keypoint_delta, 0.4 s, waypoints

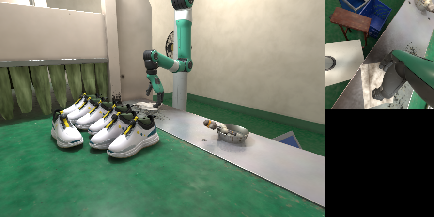R -64 307 1207, -35 83 45, 55 56 -62, 80, tips 21 8 153, 30 108 155, 6 108 155. Camera 353, 0 29 96, 100 0 0

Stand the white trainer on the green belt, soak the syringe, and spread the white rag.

R515502447554498536516502502t500500500i501506500m501502500
